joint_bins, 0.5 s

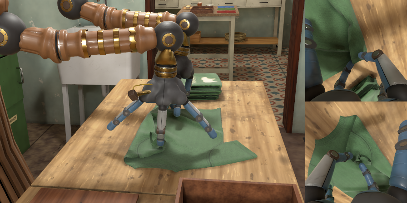R joints 1 9 -4 84 2 -97 -84, 582 -211 40, -9 1 -100, 4 100 1, 34, tips 0 -27 179, 144 0 159, 0 27 179, -145 0 158. L joints -17 20 4 66 5 -100 25, 598 76 35, -25 -5 -97, -95 -19 25, 25, tips 0 22 179, 145 0 158, 0 -22 179, -145 0 159. Torso joints 604. Camera 611 -1205 500, -5 94 -34, 100 4 -3

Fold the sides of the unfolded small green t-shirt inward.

128 128 128 129 128 127 128 89 128 116 128 128 128 128 128 140 128 128 128 128 127 123 127 138 125 132 131 59 128 135 128 128 128 128 128 121 128 129 128 129 128
